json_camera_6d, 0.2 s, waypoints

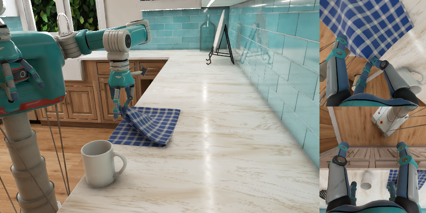R -396 -46 626, 3 93 36, 81 -23 53, 126, tips 0 -73 123, 72 0 123, 0 72 123, -72 0 123. L -122 0 790, 3 93 36, 99 3 -16, 0, tips 0 4 125, 75 0 122, 0 -9 127, -75 0 121. Camera 401, -3 -93 -36
{"right": {"position": [-0.396, -0.046, 0.626], "rotation": [-0.583, -0.275, 0.764, 0.812, -0.235, 0.535], "gripper": 0.126, "thumb": [0.000, -0.073, 0.123], "index": [0.072, 0.000, 0.123], "middle": [0.000, 0.072, 0.123], "ring": [-0.072, 0.000, 0.123]}, "left": {"position": [-0.122, 0.000, 0.790], "rotation": [0.163, -0.362, 0.918, 0.986, 0.031, -0.164], "gripper": 0.000, "thumb": [0.000, 0.004, 0.125], "index": [0.075, 0.000, 0.122], "middle": [0.000, -0.009, 0.127], "ring": [-0.075, 0.000, 0.121]}}

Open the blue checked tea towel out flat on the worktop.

{"right": {"position": [-0.396, -0.046, 0.626], "rotation": [-0.583, -0.274, 0.765, 0.812, -0.235, 0.535], "gripper": 0.126, "thumb": [0.000, -0.073, 0.123], "index": [0.072, 0.000, 0.123], "middle": [0.000, 0.072, 0.123], "ring": [-0.072, 0.000, 0.123]}, "left": {"position": [-0.120, -0.007, 0.790], "rotation": [0.163, -0.364, 0.917, 0.986, 0.030, -0.163], "gripper": 0.000, "thumb": [0.000, -0.024, 0.104], "index": [0.076, 0.000, 0.122], "middle": [0.000, 0.031, 0.093], "ring": [-0.075, 0.000, 0.122]}}
